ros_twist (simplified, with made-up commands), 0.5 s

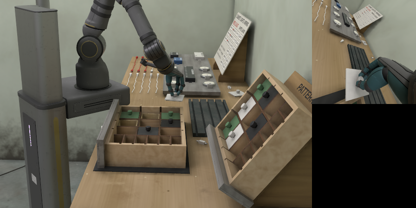R 265 -267 124, 6 2 -100, 100 2 6, 9, tips 12 26 104, 17 48 106, 3 48 105. Base. Camera -740 -1425 593, 59 74 -32, 79 -62 1

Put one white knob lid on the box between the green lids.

twist: {linear: {x: -0.167, y: -0.005, z: -0.003}, angular: {x: 0.00, y: 0.00, z: 0.20}}
gripper: {position: 0.000}
thumb: {thumb_x: 0.000, thumb_y: 0.000, thumb_z: 0.000}
index: {index_x: 0.000, index_y: 0.000, index_z: 0.000}
middle: {middle_x: 0.000, middle_y: 0.000, middle_z: 0.000}
cmd_vel: {linear: {x: 0.000, y: 0.000}, angular: {z: 0.000}}
